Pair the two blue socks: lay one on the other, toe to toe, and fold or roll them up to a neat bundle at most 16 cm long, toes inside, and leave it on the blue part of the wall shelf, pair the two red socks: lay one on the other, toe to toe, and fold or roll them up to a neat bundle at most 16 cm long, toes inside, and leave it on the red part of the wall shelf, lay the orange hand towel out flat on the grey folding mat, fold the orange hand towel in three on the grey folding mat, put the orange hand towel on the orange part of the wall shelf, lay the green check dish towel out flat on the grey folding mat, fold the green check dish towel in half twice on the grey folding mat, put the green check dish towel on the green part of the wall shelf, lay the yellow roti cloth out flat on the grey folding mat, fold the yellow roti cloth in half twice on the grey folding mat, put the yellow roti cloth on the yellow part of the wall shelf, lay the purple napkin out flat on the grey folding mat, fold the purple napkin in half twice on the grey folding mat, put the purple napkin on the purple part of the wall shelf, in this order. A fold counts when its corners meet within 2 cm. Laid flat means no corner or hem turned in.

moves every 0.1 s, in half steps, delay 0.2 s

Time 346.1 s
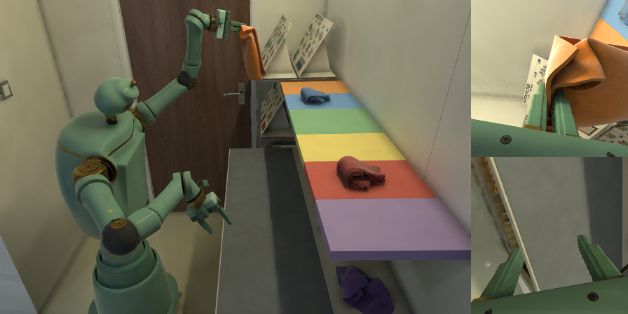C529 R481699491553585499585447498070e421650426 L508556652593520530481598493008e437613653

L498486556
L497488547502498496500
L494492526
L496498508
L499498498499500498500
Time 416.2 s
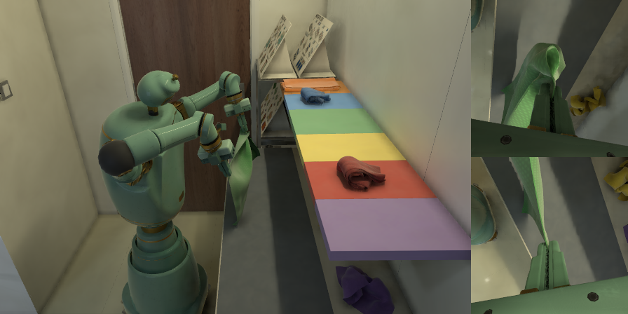C529 R485656515533593516594470482002e420602452 L498656604529593479595472511002e475629683

B457513539
B466510530
B479507518
R505502497500500500500
hold
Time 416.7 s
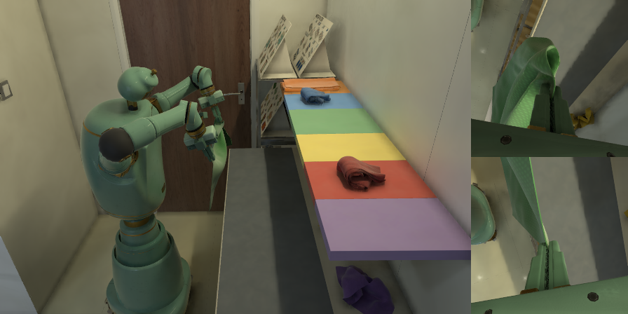C529 R472655537531593520595469494002e416602465 L473656626532593482593472523002e441629702

hold
hold
hold
hold
hold
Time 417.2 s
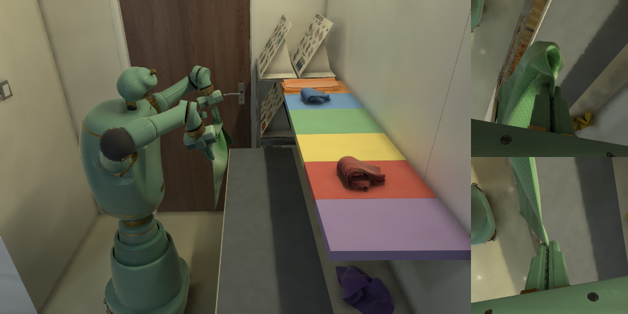C529 R472656537531593520595469495002e416602466 L474656626532593483593472523002e441629702

hold
hold
hold
hold
hold
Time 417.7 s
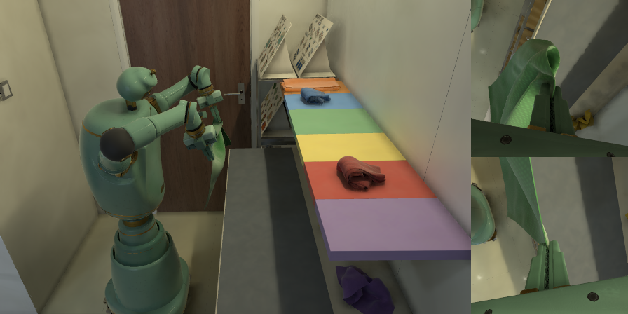C529 R472656537531593520595470495002e416602466 L474656626532593483593472523002e441629702

hold
hold
hold
hold
hold
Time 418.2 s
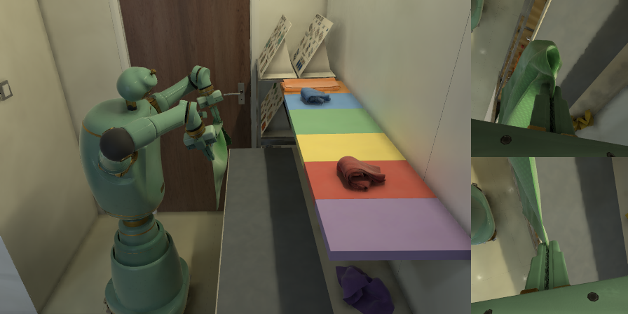C529 R472656537531593520595470495002e416602466 L474656626532593483593472523002e441629702

hold
hold
hold
hold
hold
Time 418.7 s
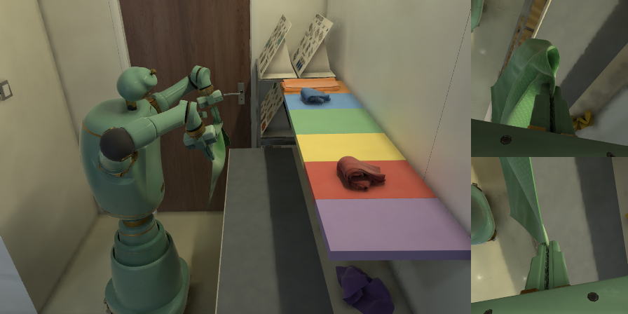C529 R472656537531593520595470495002e416602466 L474656626532593483593472523002e441629702

hold
hold
hold
hold
hold
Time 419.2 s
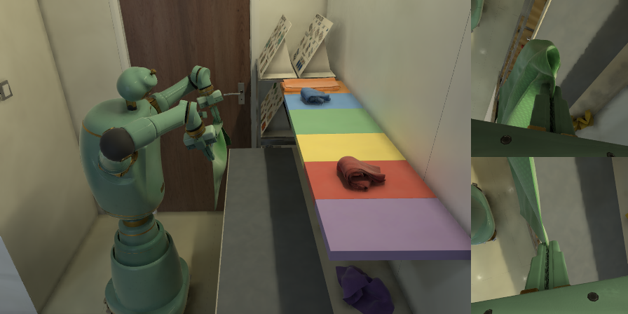C529 R472656537531593520595470495002e416602466 L474656626532593483593472523002e441629702

hold
hold
hold
hold
hold
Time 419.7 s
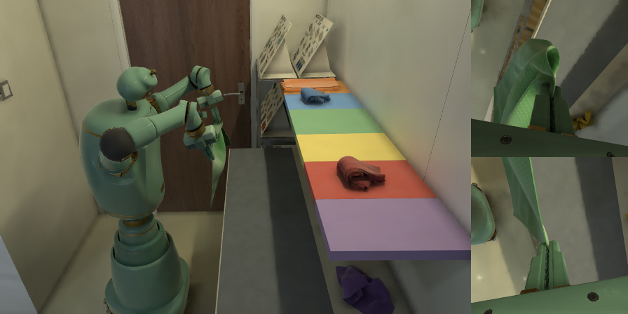C529 R472656537531593520595470495002e416602466 L474656626532593483593472523002e441629702

hold
hold
hold
hold
hold
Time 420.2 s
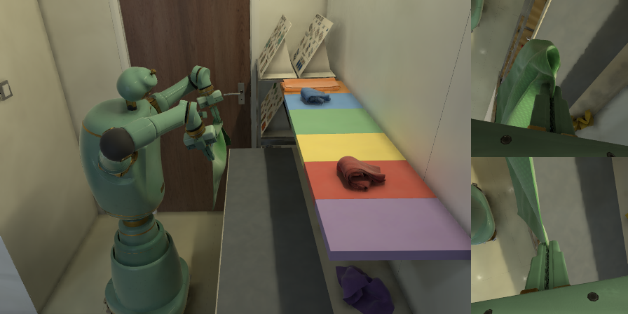C529 R472656537531593520595470495002e416602466 L474656626532593483593472523002e441629702

hold
hold
hold
R500514497498500501500e510510497 L500516503494502502500
R502528496496500501500e521522495 L501534504490504503500
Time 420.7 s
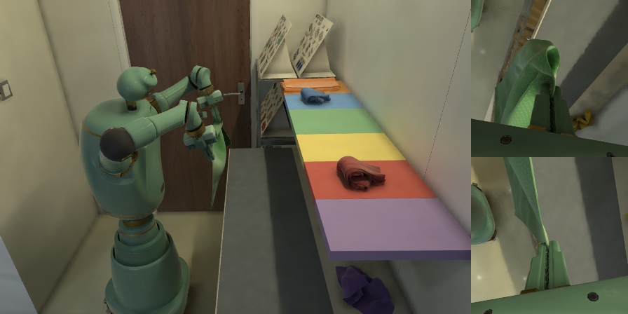C529 R472656537531593520595470495002e416602466 L474656626532593483593472523002e441629702

R503532498494500502500e524526495 L505540506488506504500
R500532497494500502500e524524495 L506540508489506505500
R499532496496500501500e523526494 L503540508488506504500
R498534494496502501500 L499542506488506504500
R501534494495502503500e516520498 L499542506488504504500
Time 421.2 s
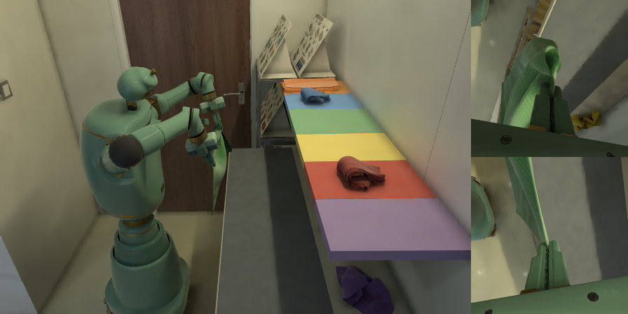C529 R473664536529594516596471496002e422609464 L475667628527592471595479521002e436640708

R503530493495500503500 L500538507489504505500
R503516493496500501500 L499522506
R499504496
L498498504502500499500
hold
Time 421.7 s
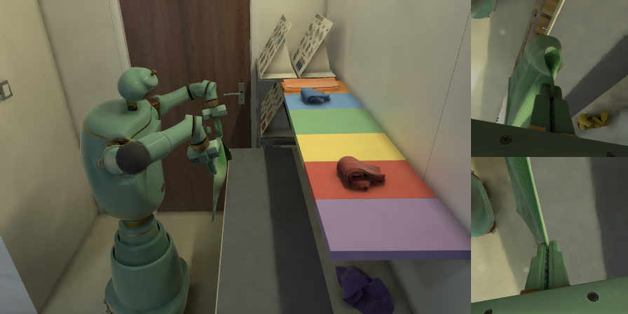C529 R473671535528595513596472496002e425612464 L475674628523590463597483520002e432647711

hold
hold
hold
R500492497 L500494500501490504500
R500484497 L500488500499482508500
R499480498 L500484500497478510500
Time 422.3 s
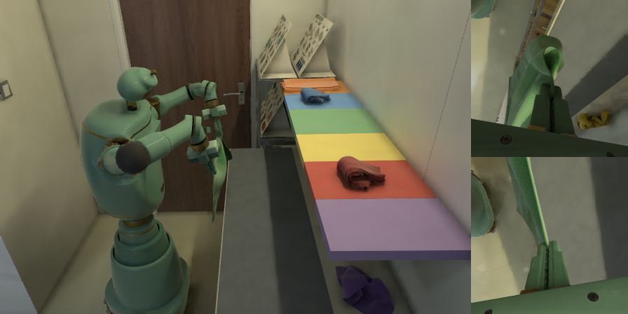C529 R473671535528595513596472496002e425612464 L475674628523590463596483521002e433647711

R496480498 L498484501495474511500
R496480498 L497484502497472512500
R497478500 L496482501497470512500
R497476500 L496480501495470513500
R497474500 L496478501495470513500
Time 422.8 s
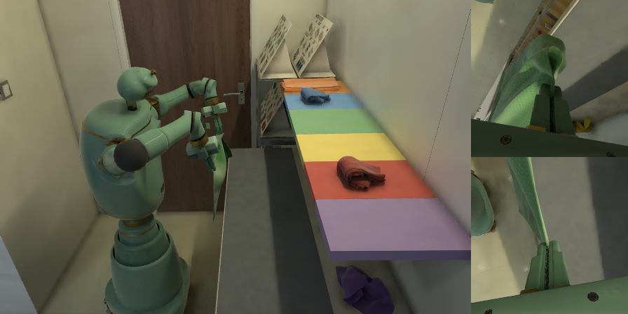C529 R473666535528595513596472496002e424610465 L475670628523591464590495543002e434643710

R497474502 L497478500495470513500
R497476502 L499480498495470513500
R498478501 L497482500497472512500
R500480500 L497484500497474512500
R501482502 L497484500495476511500
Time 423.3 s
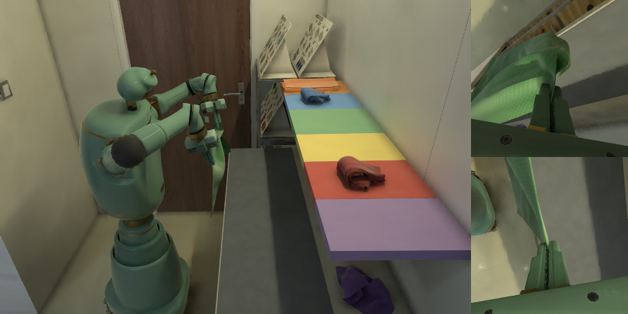C529 R472659536528595513596472496002e422607466 L474665627521591465574508567002e435639709

R500484503 L497488500497480510500
R498490501 L498492501499488506500
hold
hold
hold
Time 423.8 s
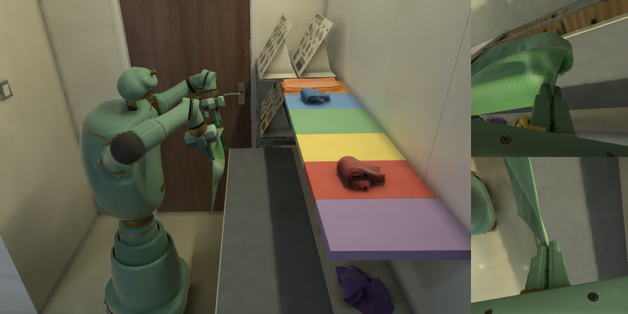C529 R473656536528595513596472496002e422606466 L474662627520592467560516578002e435636708

hold
hold
L498500501
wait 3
R490498500 L490502500498488504500
R483498500 L480504500497478510500
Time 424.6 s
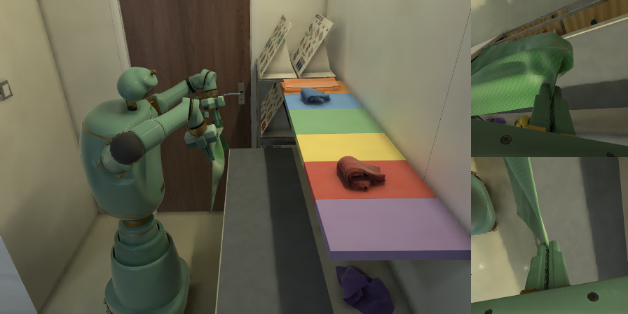C529 R473656536528595513596472496002e422606466 L474662628520592467560516578002e435637708

R481498501 L477504499499474513500
R484500502 L480508500499472516500
R490504500500500503500 L486514498498474514500
R494508499501500504500 L488522497498476511500
R497522500500498507500 L492534499497480507500
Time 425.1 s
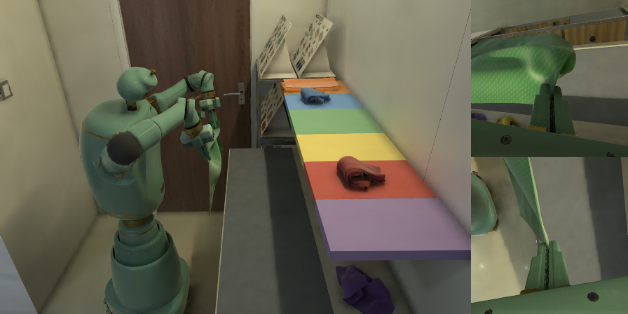C529 R469656536527595513596473496002e420606466 L469665627516594469535524591002e434635709

R497536500500498507500 L494546502496484505500e489514508
R500544503500500507500 L497550502496486505500
R498542504 L497546502498488504500
R497526502500500503500 L497528502
R498508501 L498506501
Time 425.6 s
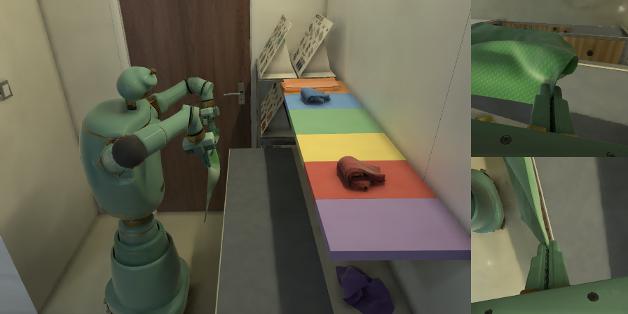C529 R469666537522597513598479496002e424609465 L468677627516594469521527594002e432639711

hold
hold
hold
hold
hold
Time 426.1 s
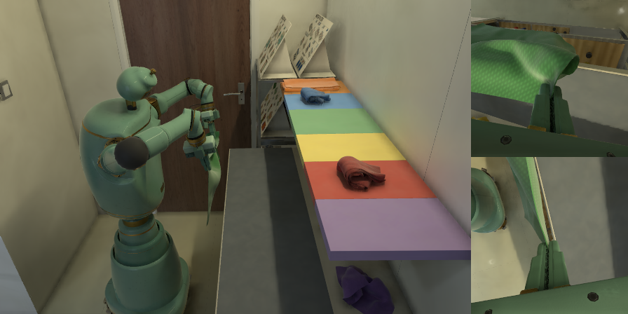C529 R468667537521597513598479496002e425609465 L468678628516594469521527594002e432640711

hold
hold
hold
hold
hold
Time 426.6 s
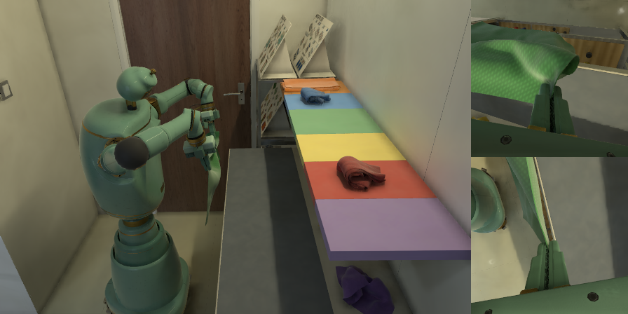C529 R468667537521597513598479496002e424609465 L468678628516594469521527594002e432640711

hold
hold
hold
hold
hold
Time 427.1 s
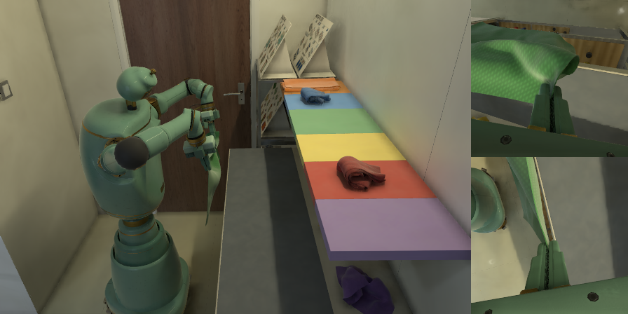C529 R468667537521597513598479496002e424609465 L468678628516594469521527594002e432640711

hold
hold
B502499500
B506497500
B511495500
